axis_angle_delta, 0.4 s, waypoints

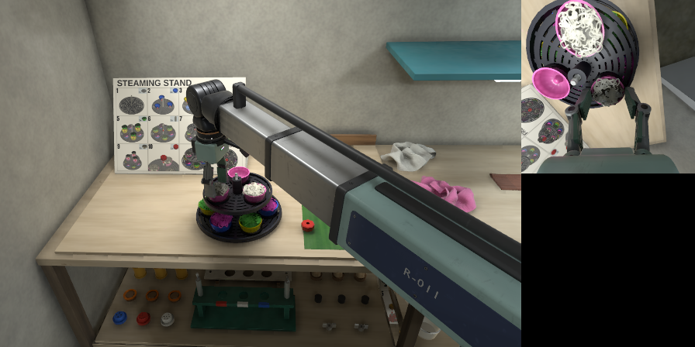R 691 -380 927, 0 0 -100, -4 100 0, 56. Base. Camera 272 268 1456, 35 -76 -55, -91 -40 -3

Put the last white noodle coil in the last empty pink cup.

position: -0.1 -0.1 1.3; gripper: 6.1
base: 0.0 0.0 0.0
